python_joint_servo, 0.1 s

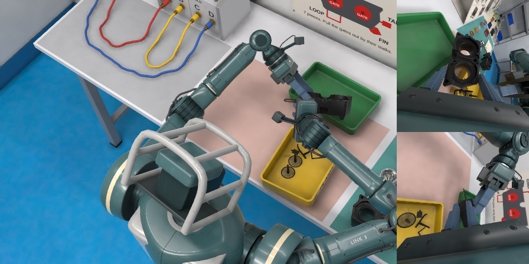R joints 86 42 -76 118 -117 57 -36, 502 -27 151, 57 55 -61, 61 21 76, 16. L joints 71 7 -35 50 93 -92 164, 583 -18 127, -16 -83 -54, -71 -28 64, 73. Torso joints 255. Base. Camera -365 -492 1594, 39 39 -83, 54 -83 -14
right.servo_j([1.506, 0.735, -1.331, 2.066, -2.049, 1.001, -0.625])
right.gripper.move(0.016)
left.servo_j([1.240, 0.114, -0.610, 0.865, 1.628, -1.609, 2.859])
left.gripper.move(0.073)
torso.move(0.255)
base.move(0.000, 0.000, 0.000)

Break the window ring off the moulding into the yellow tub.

right.servo_j([1.503, 0.690, -1.344, 2.028, -2.093, 0.995, -0.633])
left.servo_j([1.237, 0.116, -0.610, 0.879, 1.615, -1.585, 2.871])
left.gripper.move(0.064)
